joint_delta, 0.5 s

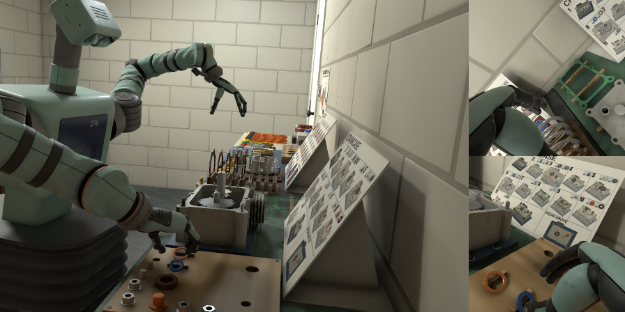R joints 107 93 -117 127 85 -9 48, 454 -199 930, -7 50 -86, 94 33 12, 35, tips 13 16 105, 17 63 105, 4 63 105. L joints 89 136 -57 128 130 -80 54, 353 423 1132, 0 0 -100, -99 -16 0, 81, tips 13 10 103, 18 -89 104, 3 -90 105. Torso joints 199. Camera 741 -872 1241, -26 95 -18, 96 28 6

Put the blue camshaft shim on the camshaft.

R444493537495399506580499t500500500i500500500m499500500 L500500501500501499500500
